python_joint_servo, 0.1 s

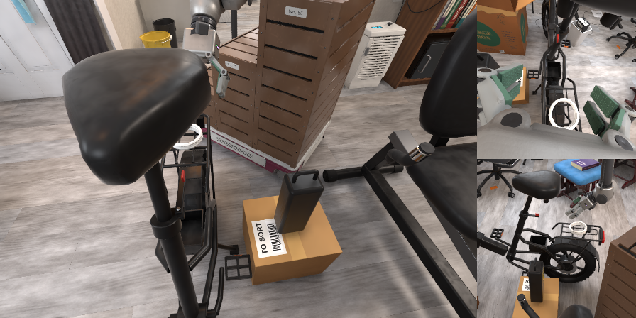R joints 103 53 130 -37 -48 -3, 190 -642 717, 31 -64 -70, -90 -44 1, 112. Camera 568 -971 1010, -40 53 -74, 81 59 -1
arm.servo_j([1.790, 0.932, 2.261, -0.640, -0.834, -0.057])
arm.gripper.move(0.112)

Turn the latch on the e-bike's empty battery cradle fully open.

arm.servo_j([1.783, 0.973, 2.228, -0.634, -0.891, -0.059])
arm.gripper.move(0.072)
